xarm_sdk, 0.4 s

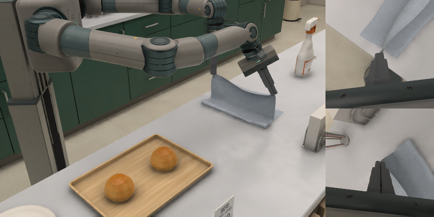R 878 -216 121, 49 3 -87, -87 -2 -49, 0. L 681 -24 125, 0 0 -100, 3 -100 0, 0. Camera 495 -1360 703, -2 87 -49, 100 1 -4
right.set_servo_cartesian([877.8, -216.2, 121.1, -150.9, 1.2, -88.1])
right.set_gripper_position(3)
left.set_servo_cartesian([681.5, -23.8, 124.8, 179.9, -0.1, 1.5])
left.set_gripper_position(0)

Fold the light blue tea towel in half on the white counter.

right.set_servo_cartesian([829.8, -265.5, 172.0, -151.2, 1.3, -88.1])
right.set_gripper_position(0)
left.set_servo_cartesian([634.1, -74.4, 178.9, 179.8, 0.1, 1.5])
